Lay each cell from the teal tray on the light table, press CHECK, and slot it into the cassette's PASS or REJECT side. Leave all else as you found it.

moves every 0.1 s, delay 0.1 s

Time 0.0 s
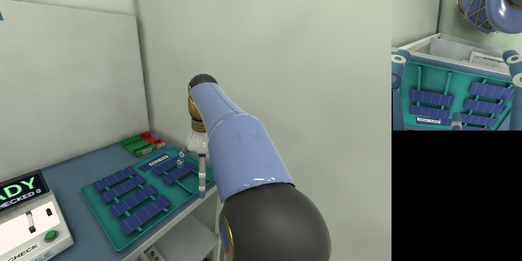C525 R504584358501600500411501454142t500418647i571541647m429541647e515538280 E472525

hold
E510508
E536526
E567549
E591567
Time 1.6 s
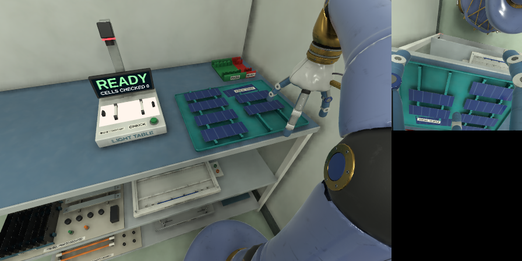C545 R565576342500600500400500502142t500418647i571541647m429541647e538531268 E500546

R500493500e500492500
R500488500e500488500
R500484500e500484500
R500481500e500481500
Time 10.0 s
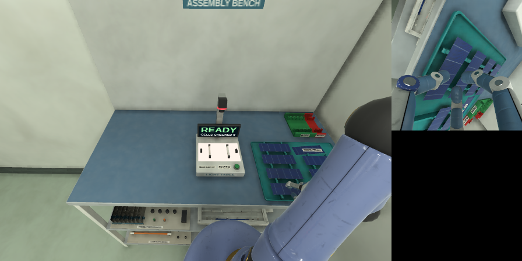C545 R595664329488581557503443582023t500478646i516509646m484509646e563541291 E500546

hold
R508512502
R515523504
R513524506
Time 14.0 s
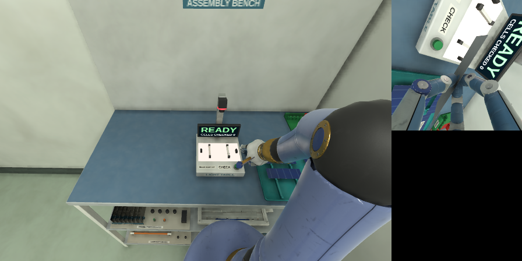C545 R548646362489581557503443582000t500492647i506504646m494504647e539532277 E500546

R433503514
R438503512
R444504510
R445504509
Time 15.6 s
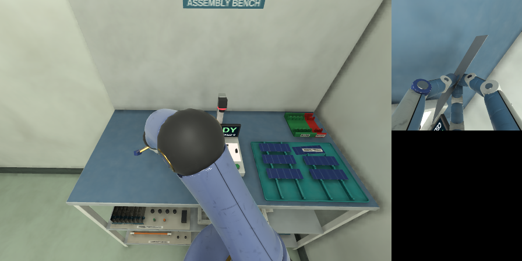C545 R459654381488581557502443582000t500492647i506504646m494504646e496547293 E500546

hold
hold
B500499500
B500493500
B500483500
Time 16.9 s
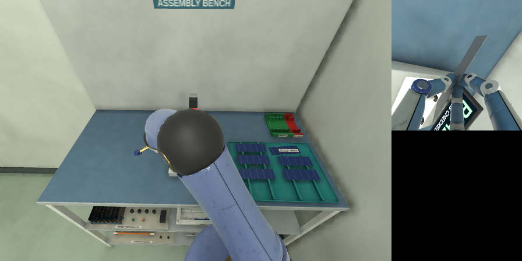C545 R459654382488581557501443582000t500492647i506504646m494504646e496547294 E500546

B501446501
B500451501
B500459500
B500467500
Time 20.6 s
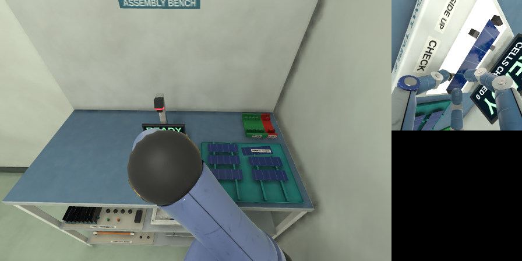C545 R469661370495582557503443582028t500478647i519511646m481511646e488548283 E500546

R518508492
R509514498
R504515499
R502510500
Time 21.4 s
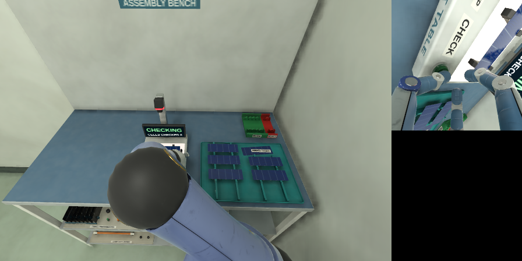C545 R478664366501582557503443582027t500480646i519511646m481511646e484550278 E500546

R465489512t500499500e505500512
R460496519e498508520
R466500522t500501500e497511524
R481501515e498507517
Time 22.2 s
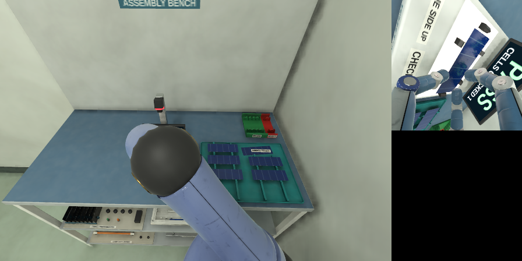C545 R460659375502582557503443582028t500478647i519511646m481511646e487551288 E500546

R496505504500505493500
R492510506500509487500
R489512507500511484500
R490511506500511485500
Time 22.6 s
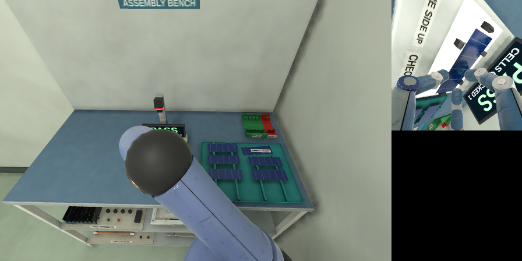C545 R459661376514582556503443582028t500478647i519511646m481511646e483555290 E500546

R494510506500507490500
R498510507
R501506508
R501502508
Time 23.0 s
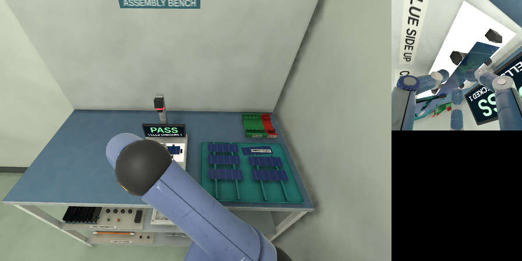C545 R457666379532578553503443582028t500478646i519511646m481511646e475565295 E500546

R500499508
R500498507t500498501
R500498504
hold
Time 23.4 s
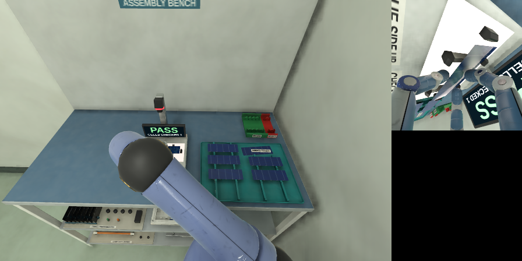C545 R457666382531578553503443582028t500478647i519511646m481511646e476567297 E500546

hold
hold
R500496502t500506500i497498500m504497500
R500492503
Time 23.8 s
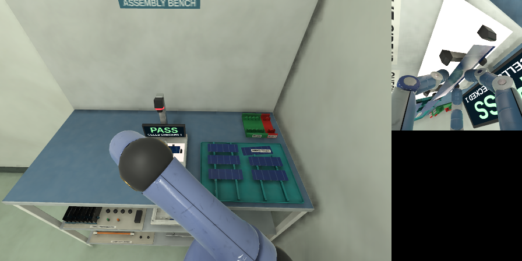C545 R457666382531578554503443582028t500478647i519511646m481511646e476567297 E500546

R500490503t500506499i496498500m504497500
R500491502t500506500i496498500m504498500
R500493502t500505500i496498500m504498500
R500495502t500505500i496498500m504498500
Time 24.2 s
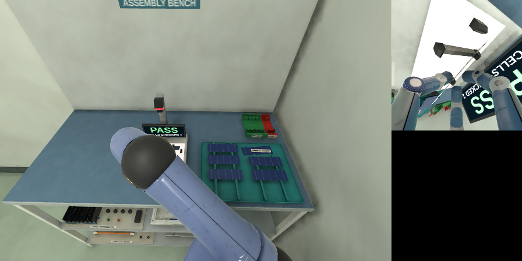C545 R457662384531578554503443582017t500485646i515509646m486508647e477565297 E500546

R501496501t500505500i496498500m504497500
R501496501t500505500i496498500m504497500
R501497501t500505500i496498500m505497500
R501498501t500500499i496497500m501500500
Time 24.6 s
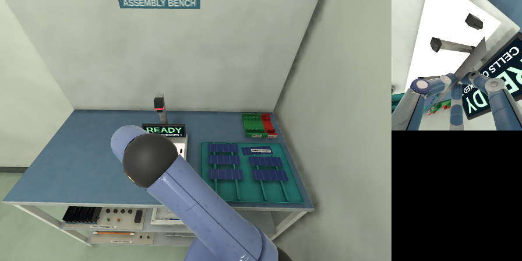C545 R457660384531578554503443582006t500491647i511507647m490506647e478564297 E500546

Rt500500499i496497500
R501498499i495496500
R502491496t500502499i499499499m503498499
R504483494499499500500t500506497i496497496m507495496
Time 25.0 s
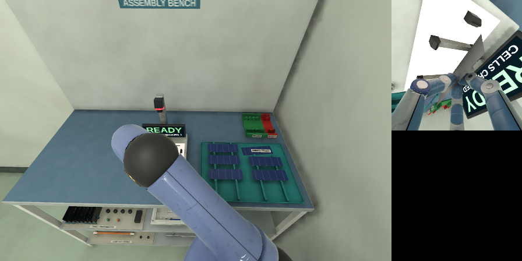C545 R458660384531578554503443582003t500491647i507505647m491506647e478564297 E500546

R513479496498495500500t500507497i495496496m508494496
R524480500496491500500m506495496
R539486507494485499500i495496497
R551494514492481498500m505496497e541475508
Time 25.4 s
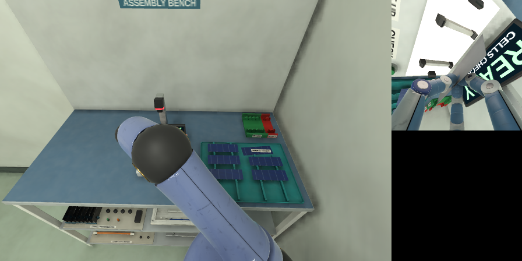C545 R463652383527580553497445584000t500492646i507504646m493505646e486555295 E500546

R559497518491478497500e546479512
R562497519491477497500
R563497519491477496500e560487520
R562497520492477496500e565493523
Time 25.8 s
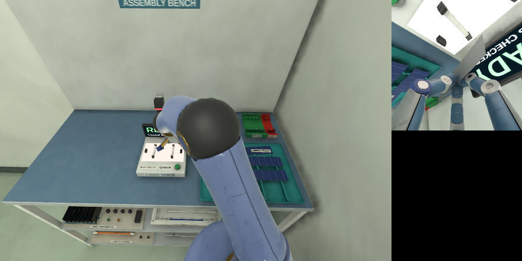C545 R487650389514585550468456584000t500492647i506504646m493505646e505546300 E500546

R551497518494481496500e557498519
R540498516495485496500e546503515
R534500514495487496500e546508516
R531501513496488497500e556513518
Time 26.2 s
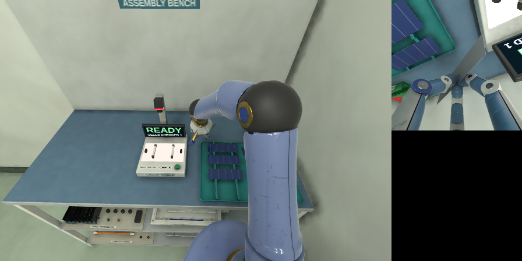C545 R509649396506589544443467575000t500492647i506504646m493505646e529545308 E500546

R526500512498491498500e555516516
R519499510499494499500i495495496m504495497e548519513
R513500508498494499500e546523513
R514500508498494498500e549531514
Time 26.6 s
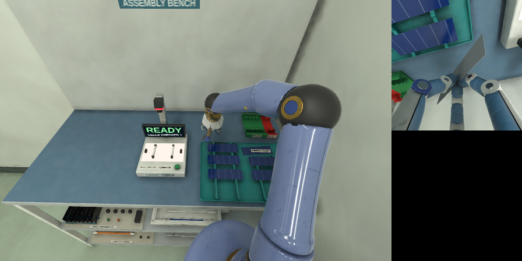C545 R519649401504591541431473567000t500492647i506504646m493505646e551551314 E500546

R510505506498493498500e559551520
R511501508499494499500e567577523
R513496509501498500500e551571517
R509497505i496495497e525543508
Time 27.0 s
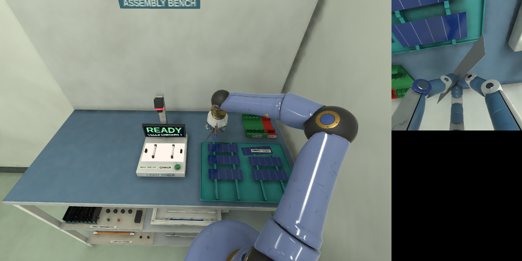C545 R525650403502592538424477561000t500492647i506504646m493504646e576573321 E500546

Re507517504
hold
hold
hold
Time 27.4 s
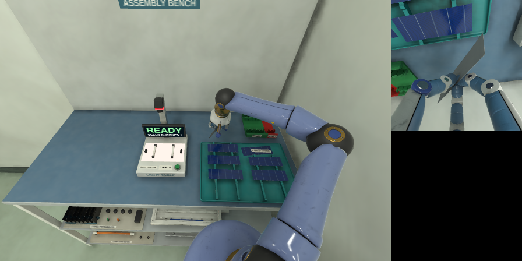C545 R527649405502592539425476561000t500492647i506504646m493504646e583584323 E500546

hold
R500501508505499497500
R499503517510498495500
R498505525516497493500
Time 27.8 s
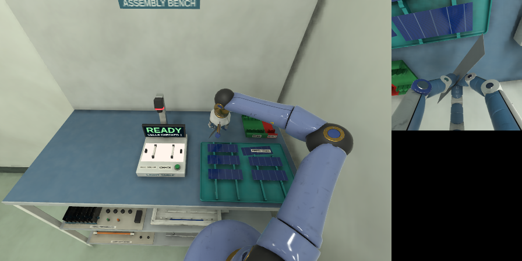C545 R527649406504591542424475560000t500492647i506504646m493504646e582584323 E500546

R498506530520495492500e494504506
R497503531521491492500e497507505
R497500528519487492500i497495498m503495498e498500501
R498497520516484492500e498487495
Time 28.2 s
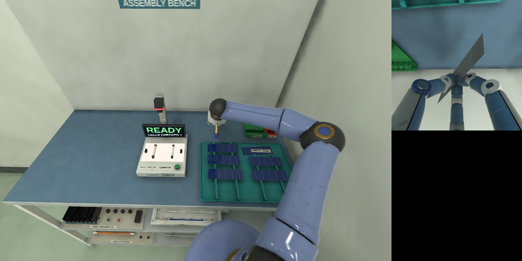C545 R527651419509577564416471547000t500492647i506504646m493504646e580585326 E500546

R501495512512481493500e499479490
R507493502506480493500e501471483
R513493494501481492500e498464479
R515495490498486493500e487459480
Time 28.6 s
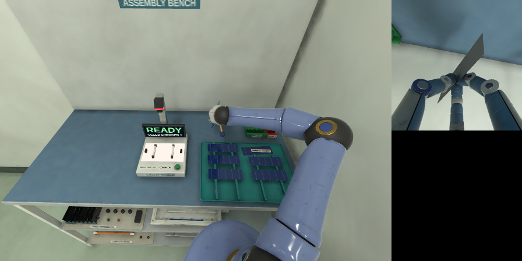C545 R527649425498564577405476518000t500492647i507504646m493504646e579577322 E500546

R515497489496491495500t500507496e472456482
R514498488494494496500e458455484
R514498488494496496500e444457487
R515496489495497496500e432463489
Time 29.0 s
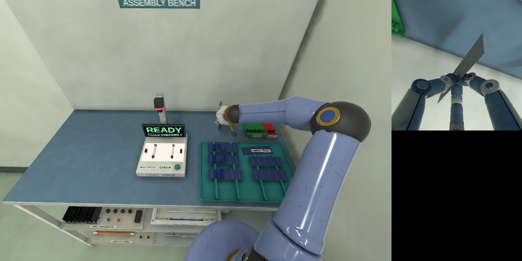C545 R533648421492568573401484504000t500492647i507504646m493504646e568559314 E500546

R515495489496498497500e429472490
R514492489496499497500e443483491
R514494488496499497500e462490493
R516499487495500497500e477494495
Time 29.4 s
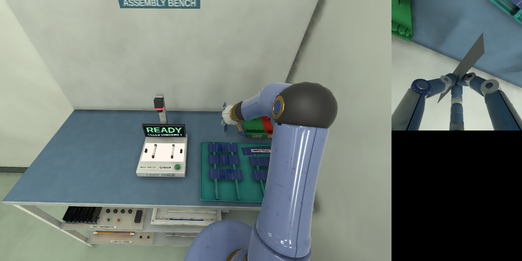C545 R539645416492573568401489500000t500492647i507504646m493504646e543547310 E500546

R515499488495500497500
R518498485494500496500
R527494478491501494500
R534493479489502494500
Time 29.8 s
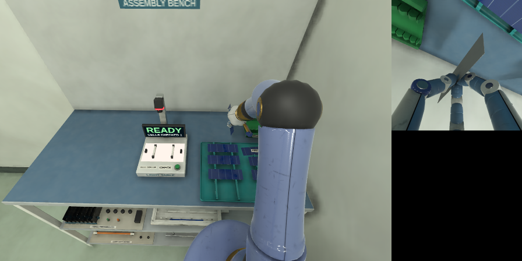C545 R545644410494578563400493500000t500492647i507504646m493504646e535545308 E500546

R534495491489502495500
R532501509490502496500
R530506528491501497500
R528509542492501499500
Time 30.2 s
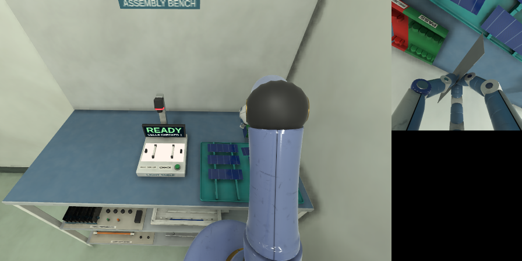C545 R559642406501586550400499503000t500492647i507504646m493504646e531546310 E500546

R525512549492502500500e508549548
R523512548493502500500e513555546
R521511542495501500500
R517512531497501500500
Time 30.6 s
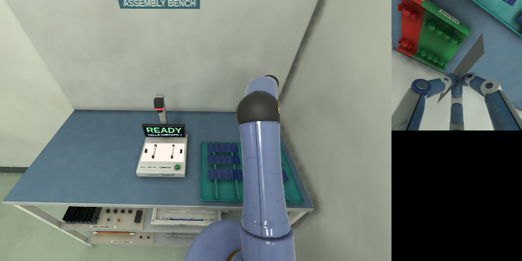C545 R571646424503592538400501505000t500492647i507504646m493504646e535566330 E500546

R511515518
R505513509
R502506503501500500500
hold
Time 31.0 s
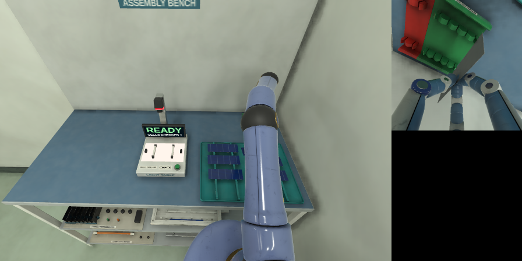C545 R576652433503594535400501506000t500492647i507504646m493504646e541581337 E500546

hold
hold
hold
R496503503502501500500
R494507506504502499500
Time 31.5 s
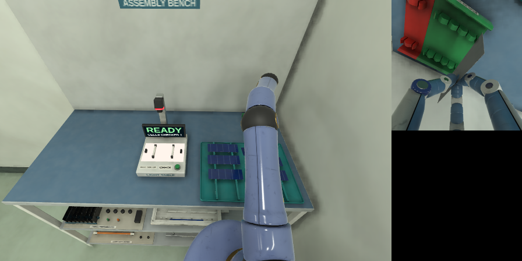C545 R576652433503594535400501506000t500492647i507504646m493504646e542581338 E500546

R495512504503502499500
R498516500502501499500
R500517499502500500500
R500516499502500500500
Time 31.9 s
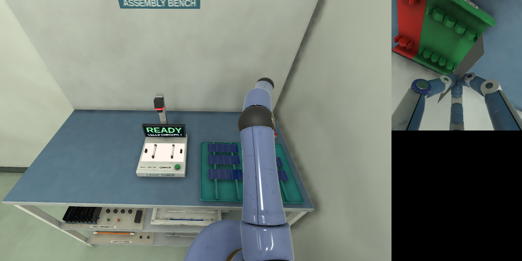C545 R574657435505592539400502508000t500492647i507504646m493504646e539581338 E500546

R500514499
R500510499
R500507497
R500505495
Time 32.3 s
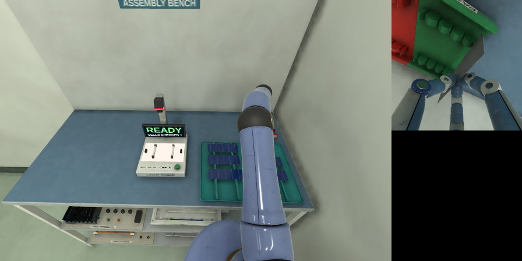C545 R574663435505591540400502508000t500492647i507504646m493504646e539582338 E500546

R500504497499500500500
R501505500498500500500
R501507503496500500500
R500507503496500500500
